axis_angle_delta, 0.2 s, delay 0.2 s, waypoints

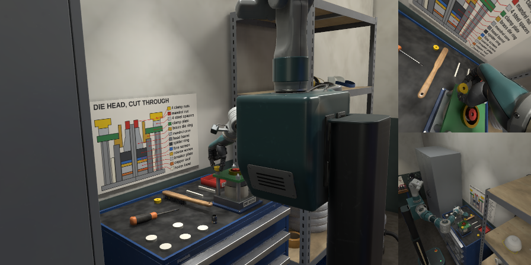R 512 -283 155, 0 0 -100, 99 -12 0, 11, tips 15 29 124, 16 66 125, 6 45 62, -10 42 56, -22 42 51. Base. Camera -296 634 496, 69 -70 -16, -72 -70 -4

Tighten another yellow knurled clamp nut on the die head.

position: 0.1 -0.1 0.0; rotation: -0.01 0.01 -1.00 48.9; gripper: 0.0; thumb: 0.3 2.3 -0.8; index: 0.2 -2.0 -0.7; middle: 0.0 0.0 0.1; ring: 0.0 0.1 0.0; little: 0.0 0.0 0.0
base: 0.0 0.0 0.0
